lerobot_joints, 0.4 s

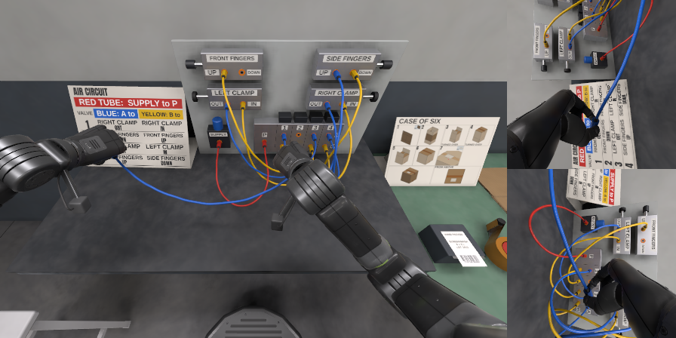R joints 30 17 -41 131 -7 -99 -14, 442 -116 204, 51 -50 -70, 74 67 6, 3, tips 14 33 125, 16 58 126, 7 45 63, -10 43 55, -22 42 51. L joints 16 77 -16 124 45 -49 -14, 467 379 232, 55 44 -71, -67 74 -6, 2, tips 14 -34 124, 16 -59 126, 6 -45 62, -10 -43 56, -22 -42 51. Torso joints 379. Base. Head 0 48. Camera 65 4 620, 67 0 -74, 0 -100 0
{"right_j1.pos": 30.0, "right_j2.pos": 16.7, "right_j3.pos": -41.0, "right_j4.pos": 130.7, "right_j5.pos": -6.6, "right_j6.pos": -98.7, "right_j7.pos": -14.1, "right_grip.pos": 3, "right_thumb_x.pos": 13.6, "right_thumb_y.pos": 33.4, "right_thumb_z.pos": 124.7, "right_index_x.pos": 16.4, "right_index_y.pos": 57.7, "right_index_z.pos": 125.7, "right_middle_x.pos": 6.6, "right_middle_y.pos": 45.3, "right_middle_z.pos": 62.5, "right_ring_x.pos": -9.9, "right_ring_y.pos": 43.2, "right_ring_z.pos": 55.5, "right_little_x.pos": -21.8, "right_little_y.pos": 42.0, "right_little_z.pos": 50.9, "left_j1.pos": 16.1, "left_j2.pos": 76.9, "left_j3.pos": -16.0, "left_j4.pos": 124.3, "left_j5.pos": 44.8, "left_j6.pos": -49.4, "left_j7.pos": -14.0, "left_grip.pos": 2, "left_thumb_x.pos": 14.3, "left_thumb_y.pos": -34.5, "left_thumb_z.pos": 123.9, "left_index_x.pos": 15.6, "left_index_y.pos": -58.9, "left_index_z.pos": 126.2, "left_middle_x.pos": 6.4, "left_middle_y.pos": -44.8, "left_middle_z.pos": 62.1, "left_ring_x.pos": -10.0, "left_ring_y.pos": -43.1, "left_ring_z.pos": 55.8, "left_little_x.pos": -21.9, "left_little_y.pos": -41.7, "left_little_z.pos": 51.0, "t1.pos": 378.9, "forward.pos": 0.0, "left.pos": 0.0, "turn_left.pos": 0.0, "pan.pos": 0.0, "tilt.pos": 48.0}

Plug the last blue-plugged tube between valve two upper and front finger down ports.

{"right_j1.pos": 30.0, "right_j2.pos": 16.8, "right_j3.pos": -40.9, "right_j4.pos": 130.7, "right_j5.pos": -6.5, "right_j6.pos": -98.7, "right_j7.pos": -14.2, "right_grip.pos": 0, "right_thumb_x.pos": 15.9, "right_thumb_y.pos": 47.8, "right_thumb_z.pos": 120.5, "right_index_x.pos": 18.3, "right_index_y.pos": 43.8, "right_index_z.pos": 120.9, "right_middle_x.pos": 6.5, "right_middle_y.pos": 45.1, "right_middle_z.pos": 63.1, "right_ring_x.pos": -10.0, "right_ring_y.pos": 43.5, "right_ring_z.pos": 55.3, "right_little_x.pos": -21.4, "right_little_y.pos": 42.0, "right_little_z.pos": 50.9, "left_j1.pos": 16.2, "left_j2.pos": 76.9, "left_j3.pos": -16.0, "left_j4.pos": 124.4, "left_j5.pos": 44.8, "left_j6.pos": -49.5, "left_j7.pos": -14.0, "left_grip.pos": 0, "left_thumb_x.pos": 15.5, "left_thumb_y.pos": -47.6, "left_thumb_z.pos": 119.8, "left_index_x.pos": 18.0, "left_index_y.pos": -45.4, "left_index_z.pos": 121.2, "left_middle_x.pos": 6.3, "left_middle_y.pos": -44.8, "left_middle_z.pos": 62.0, "left_ring_x.pos": -10.2, "left_ring_y.pos": -43.3, "left_ring_z.pos": 55.6, "left_little_x.pos": -21.5, "left_little_y.pos": -41.7, "left_little_z.pos": 51.0, "t1.pos": 379.0, "forward.pos": 0.7, "left.pos": -0.2, "turn_left.pos": 0.0, "pan.pos": 0.0, "tilt.pos": 48.0}
